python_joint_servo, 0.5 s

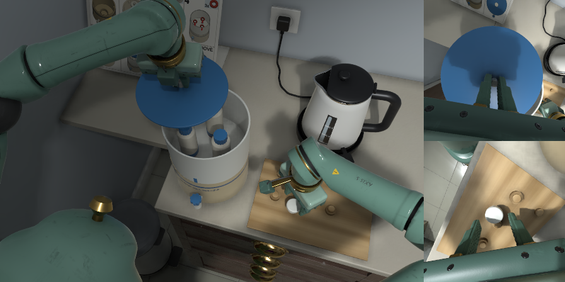R joints 102 62 -109 119 -122 92 84, 405 -288 65, 0 0 -100, 81 58 -1, 50. L joints 121 4 -91 69 137 -114 103, 532 -15 325, 26 0 -97, 0 -100 0, 12. Torso joints 354. Camera 60 -184 919, 49 12 -86, 14 -99 -6
right.servo_j([1.778, 1.087, -1.899, 2.077, -2.122, 1.603, 1.463])
right.gripper.move(0.050)
left.servo_j([2.116, 0.070, -1.584, 1.209, 2.392, -1.995, 1.806])
left.gripper.move(0.012)
torso.move(0.354)

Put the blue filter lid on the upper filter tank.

left.servo_j([2.139, -0.028, -1.601, 1.266, 2.402, -1.942, 1.927])
left.gripper.move(0.000)
